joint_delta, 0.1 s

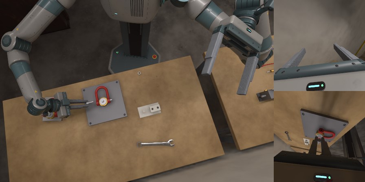R joints 64 47 -69 87 -69 80 96, 589 -196 991, -24 60 -76, -90 -43 -7, 16. L joints 66 57 0 140 64 -91 -116, 533 342 1518, 97 -23 -7, -19 -90 40, 128. Torso joints 813. Camera 694 118 1976, -22 -3 -98, -13 99 0

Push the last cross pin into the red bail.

R469493492446508494485484 L499500500500500500500500
